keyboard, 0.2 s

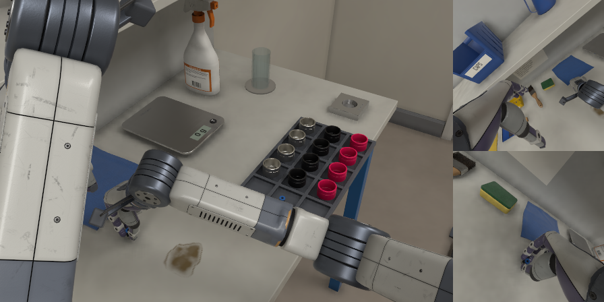R -205 689 594, 0 100 0, -71 0 70, 6, tips 15 34 125, 24 53 126, 7 56 126, -10 40 66, -22 39 59. L -205 340 395, 0 100 0, 84 0 -54, 96, tips 15 12 123, 21 -106 124, 4 -106 125, -13 -107 122, -28 -104 102. Camera 709, -1 64 77, 100 2 0

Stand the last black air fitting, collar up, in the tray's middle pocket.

R> r8 x6 thumb 1 6 -2 index -1 1 -1 middle -1 -2 -1 ring 0 0 -3 little 1 0 -2
